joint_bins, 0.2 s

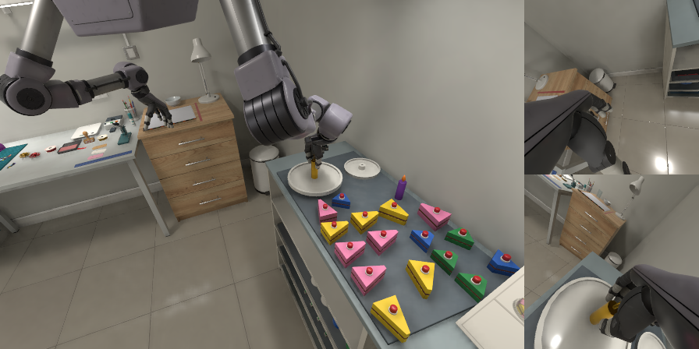R joints -29 26 105 52 -48 -52, 271 -328 102, 0 -2 -100, 71 70 -1, 29, tips 14 25 125, 22 68 126, 5 69 126, -11 40 66, -27 38 59. L joints -46 13 135 6 -72 6, 167 304 212, -33 4 -94, -94 5 34, 96, tips 15 12 123, 26 -105 124, 5 -106 125, -16 -106 122, -40 -102 103. Torso joints 718. Base. Camera -447 -565 604, 68 44 -58, 47 -88 -11

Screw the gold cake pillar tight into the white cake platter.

152 134 111 159 72 48 78 128 128 128 128 128 128 128 128 128 128 128 128 128 128 128 128 128 128 128 128 128 255 128 128 128 128 128 128 128 128 128 128 128 128 128 128 128 128 128 128 128
